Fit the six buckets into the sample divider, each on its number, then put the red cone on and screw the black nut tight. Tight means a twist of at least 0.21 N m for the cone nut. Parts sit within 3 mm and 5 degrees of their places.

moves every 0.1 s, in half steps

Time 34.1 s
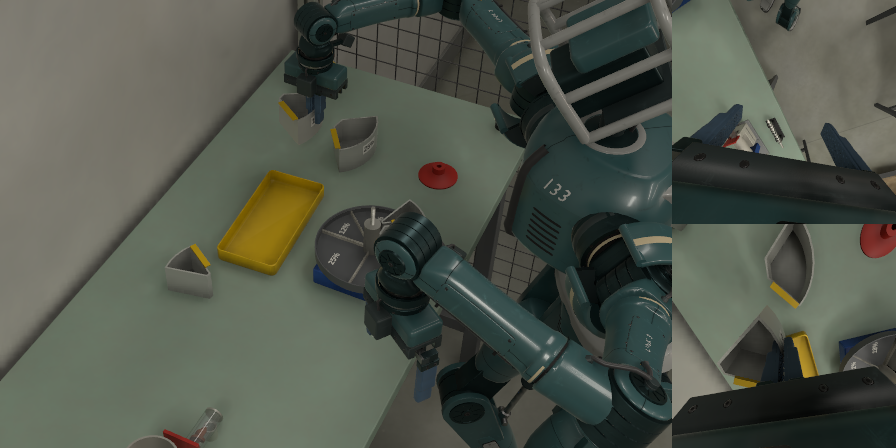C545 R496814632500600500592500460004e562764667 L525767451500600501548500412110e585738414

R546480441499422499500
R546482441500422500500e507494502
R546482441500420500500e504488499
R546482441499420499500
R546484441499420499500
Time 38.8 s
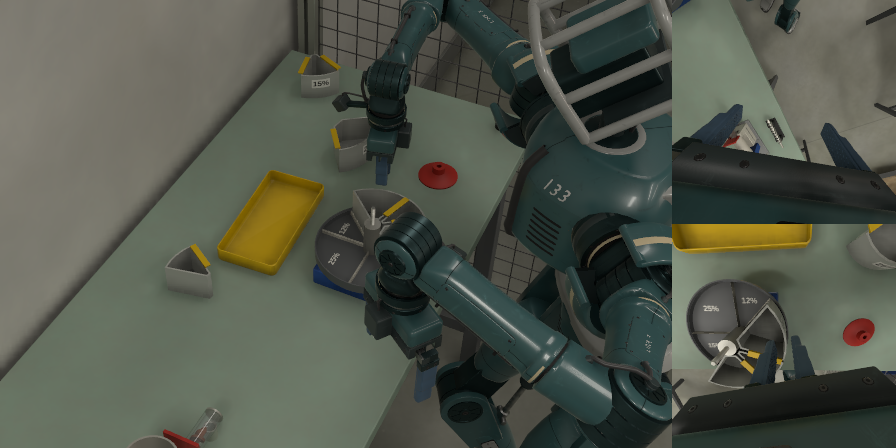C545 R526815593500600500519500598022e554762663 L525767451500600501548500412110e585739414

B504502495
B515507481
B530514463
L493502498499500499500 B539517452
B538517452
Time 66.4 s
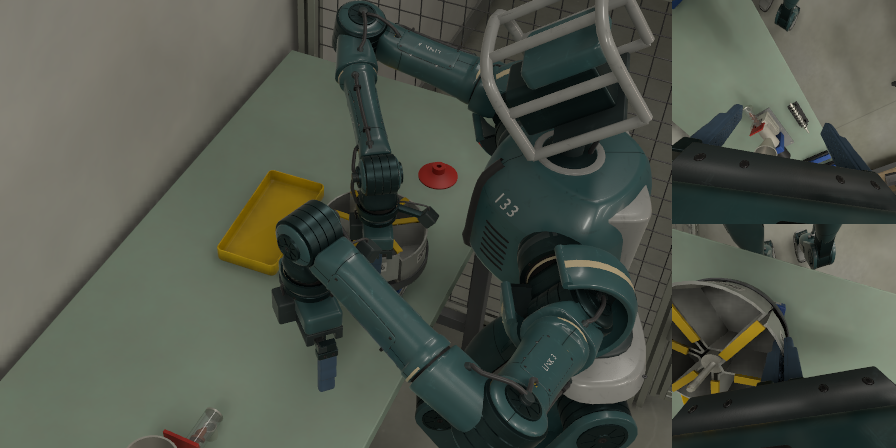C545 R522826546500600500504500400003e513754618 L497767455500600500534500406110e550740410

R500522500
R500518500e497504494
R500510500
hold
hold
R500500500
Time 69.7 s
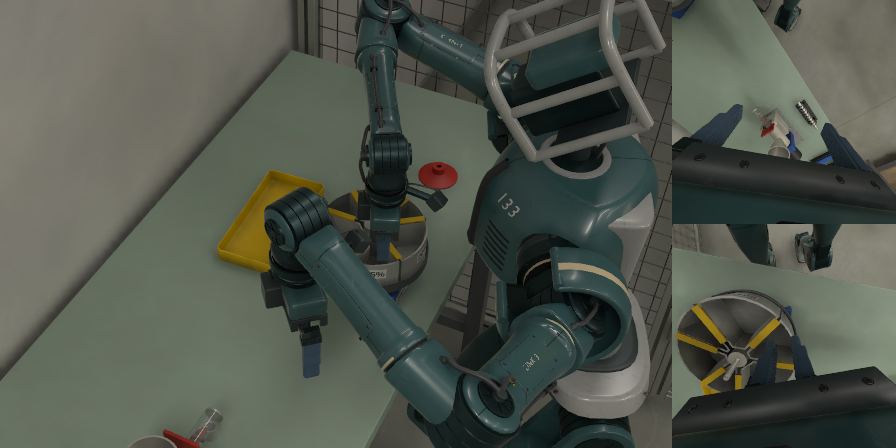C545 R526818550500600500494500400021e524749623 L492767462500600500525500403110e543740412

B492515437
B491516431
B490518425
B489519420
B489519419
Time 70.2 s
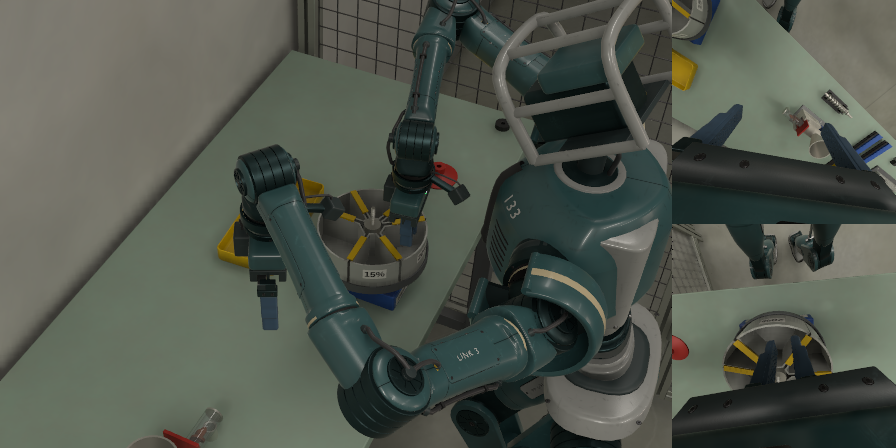C545 R538818558500600500468500405021e554749629 L482767482500600500499500400110e519740420

B489519419
B489519421
B490518425
B491516432
B492514439
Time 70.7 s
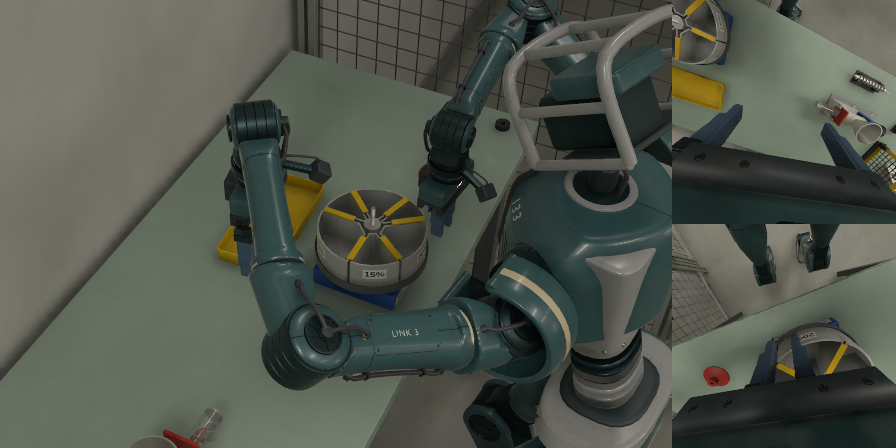C545 R552818564500600500444500417021e587749628 L478767505500600500472500404110e496740436

B493512447
B494510457
B496507469
B497504481
hold
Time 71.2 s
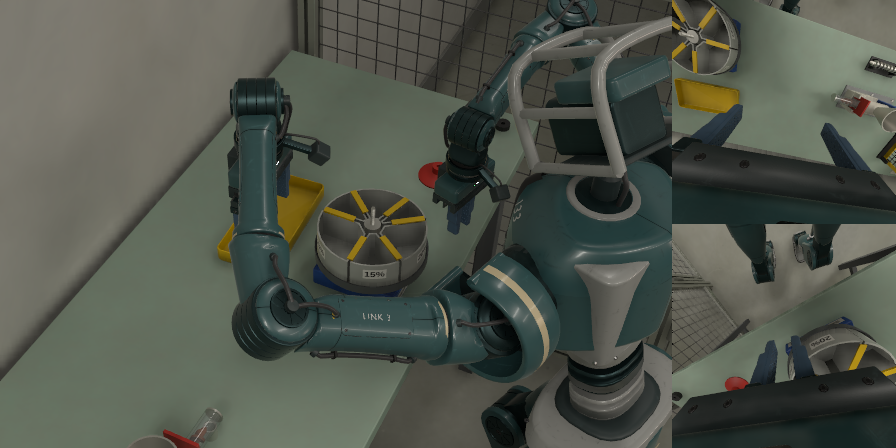C545 R559818565500600500434500424021e603749623 L478767515500600500461500408110e486740447

hold
hold
hold
hold
R500492520500506500500
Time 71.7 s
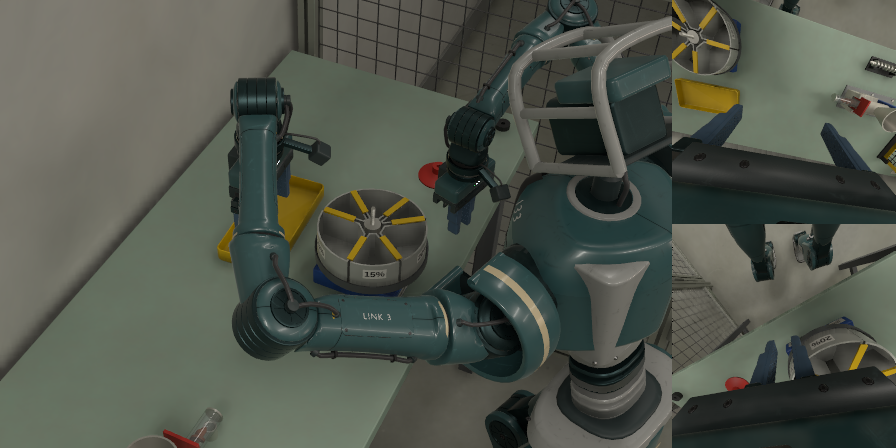C545 R559818565500600500434500425021e604749623 L478767515500600500461500408110e486740447

R499486545500512500500
R499494582500522500500
R499508612500532500525
R499520629500538500500
R499526637500540500500
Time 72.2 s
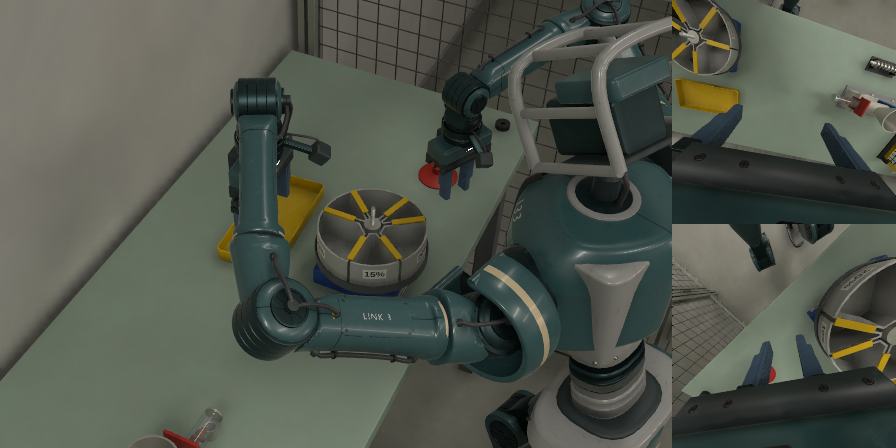C545 R558819591500600499417500444038e620753629 L478767515500600500461500408110e486740447

R498532639500540500500e556520509
R498536636501538499500
R498542633503538500500
R498550624501536501500
R498556605501530501500
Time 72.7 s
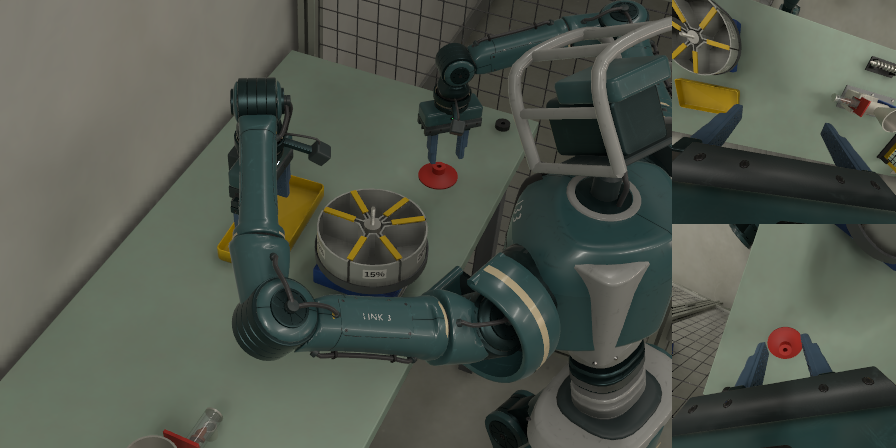C545 R557830625500600499403500475046e630759631 L478767515500600500461500408110e486740447

R499558576500522500500
R498550544501512499500
R498538521
R498520507501502501500
R499508501
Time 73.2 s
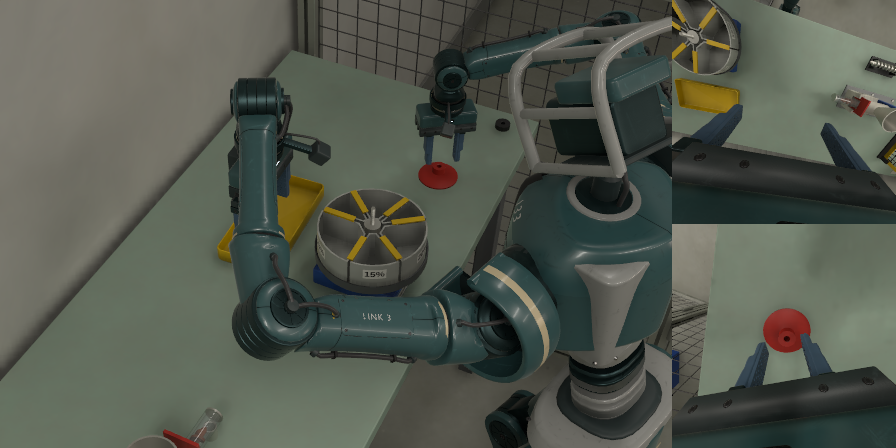C545 R557839633501600499402500483046e629765631 L478767515500600500461500408110e486740447

hold
hold
R496506499
R494514500503500500500
R494520500
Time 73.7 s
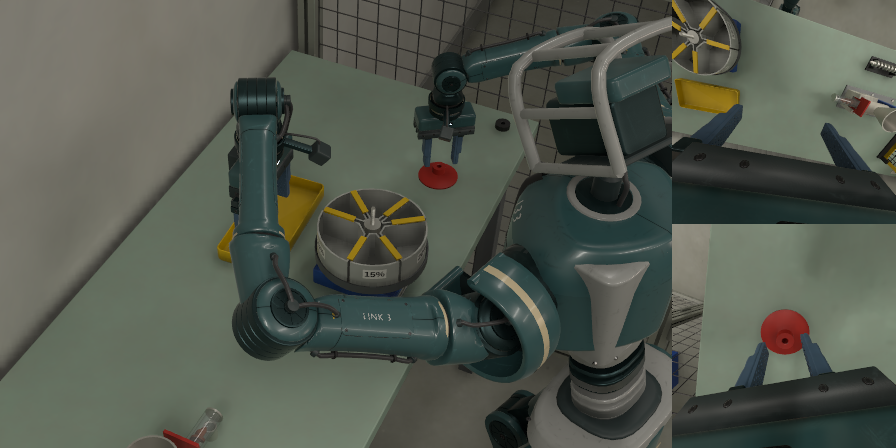C545 R556841633500600500401500483046e629766631 L478767515500600500461500408110e486740447

R497522500e492504500
R499524501e492506500
R500524500e494506500
R500518500
hold
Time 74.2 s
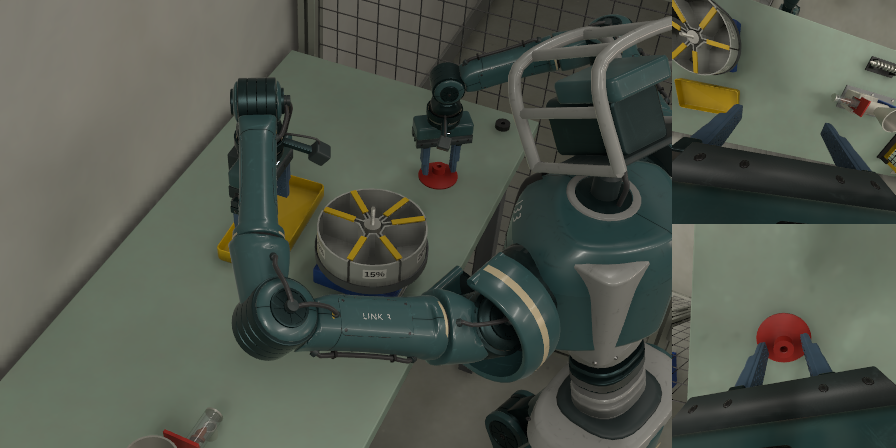C545 R556847633500600500401500483046e627767631 L478767515500600500461500408110e486740447

hold
R500498500500500500460
R500498500500500500460
R500500500500500500460
R500500500500500500464
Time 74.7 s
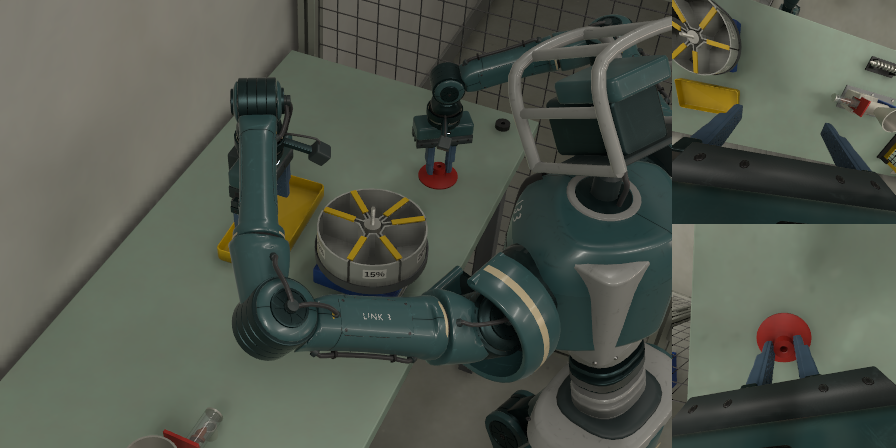C545 R556846633500600500401500483026e627767631 L478767515500600500461500408110e486740447

hold
hold
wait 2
R500480500
R497456497
R492426486500496500500
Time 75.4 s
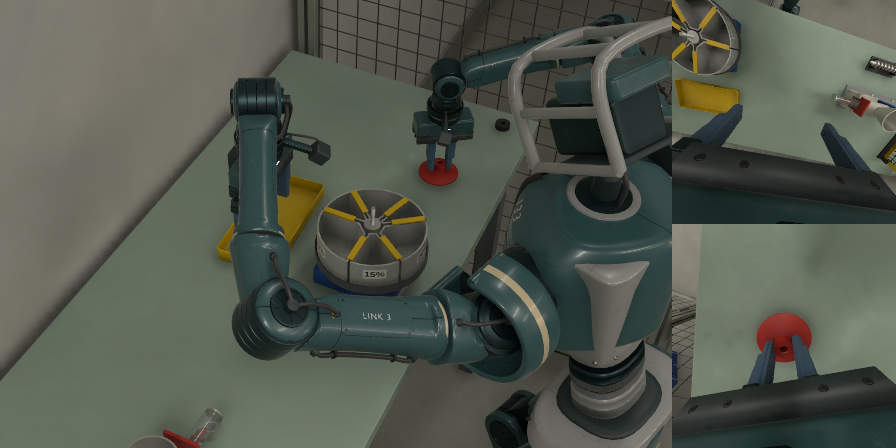C545 R556842633500600501401500483025e628766631 L478767516500600500461500408110e486740447

R485406470500492500500
R471400447500488500500e480452494
R460404427499484499500
R452416413499480499500
R447426404499478499500
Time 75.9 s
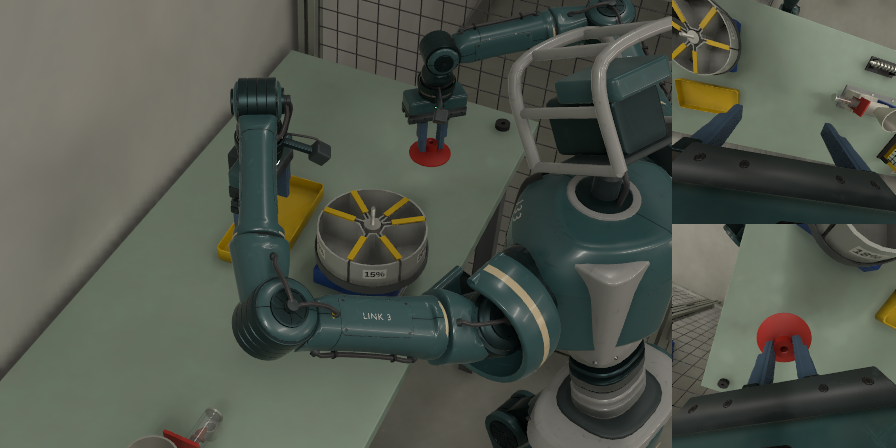C545 R548819618500600500404500471025e622755629 L478767515500600500461500408110e486740447

R442434397500476500500e428462477
R441442396499474501500e426462472
R441448393499474501500e420468466
R441454393499474499500e420472460
R441462393499476499500e416476453
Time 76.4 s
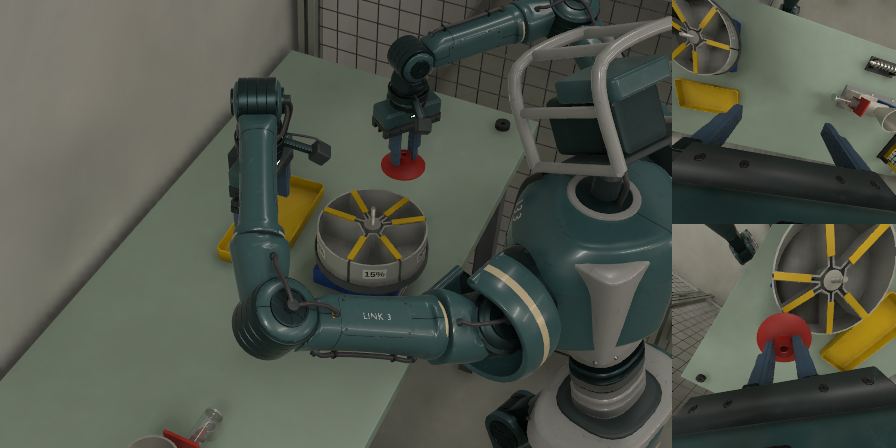C545 R535805594500600500412500452025e601746621 L478767515500600500461500408110e486740447

R442472397500476500500e420482449
R452490410499478501500e430494453
R462508429499484501500e447502462
R475520457499490501500
R488526481
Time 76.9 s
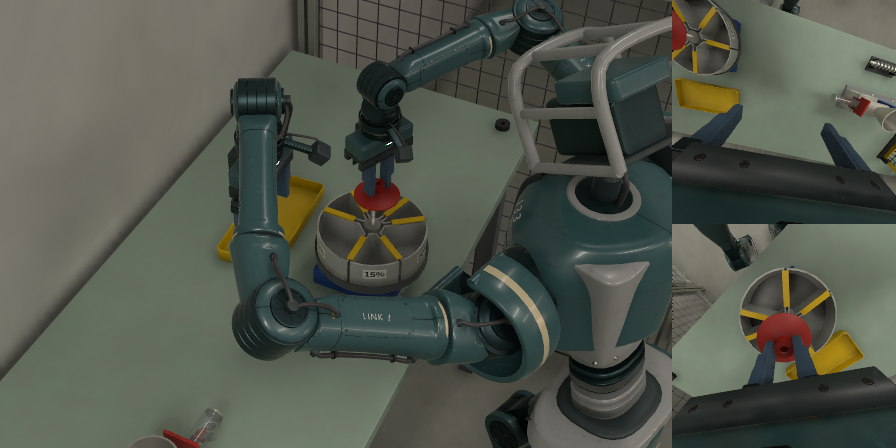C545 R522802570501600500423500437025e585745610 L478767515500600500461500408110e486740447

R496518496
hold
hold
hold
R500508503
R499516504497500500500
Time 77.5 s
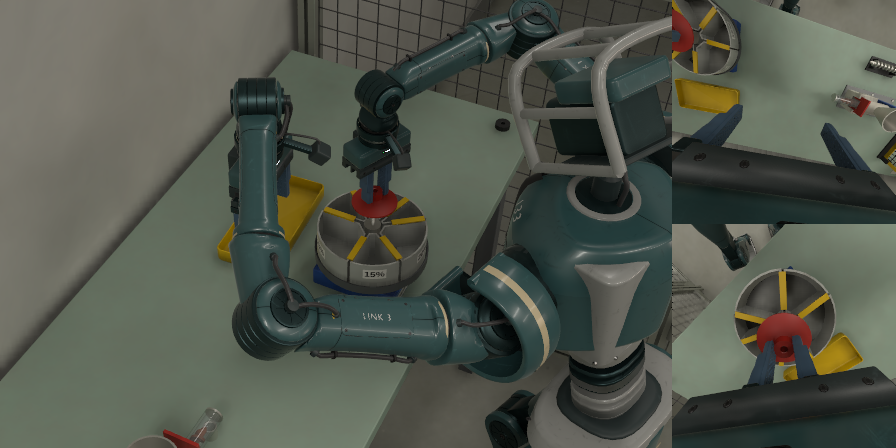C545 R521805570500600500423500436025e584746610 L478767515500600500461500408110e486740447

R497524503
R499526501
R500528500
R501530501
R500530503
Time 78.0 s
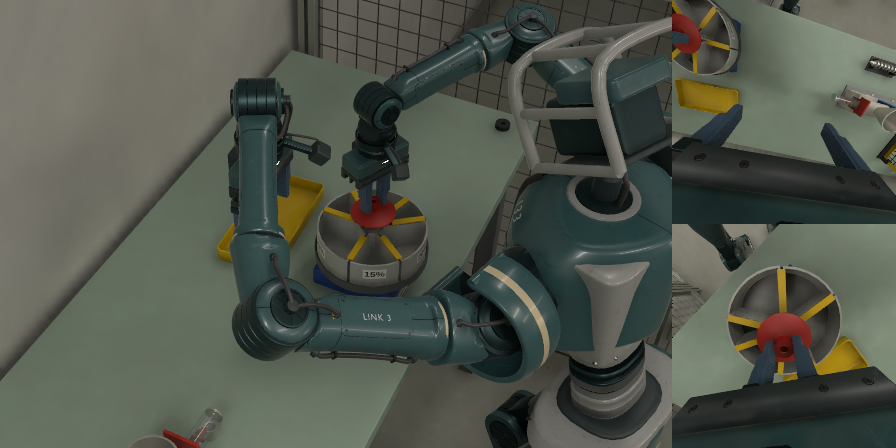C545 R521812570500600498423499436025e584750611 L478767515500600500461500408110e486740447

R500528503
R500526503
R500522503
R500514503
hold
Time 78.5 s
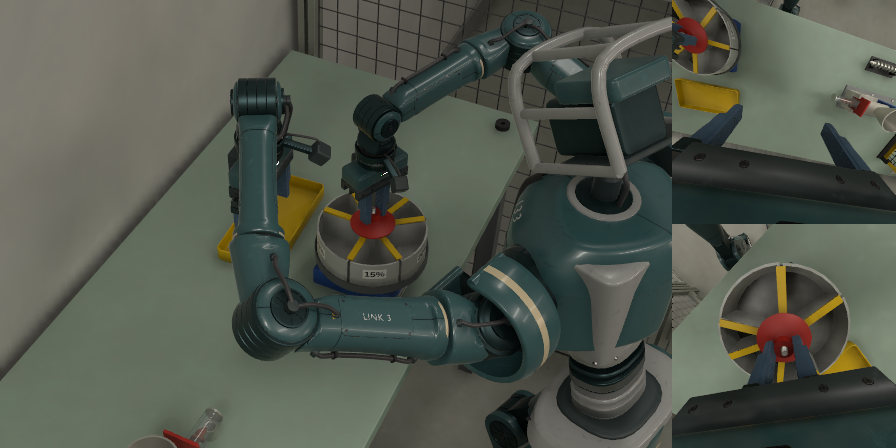C545 R521818570500600498423499436025e583753612 L478767515500600500461500408110e486740447

hold
R500500503500500500515
hold
hold
hold
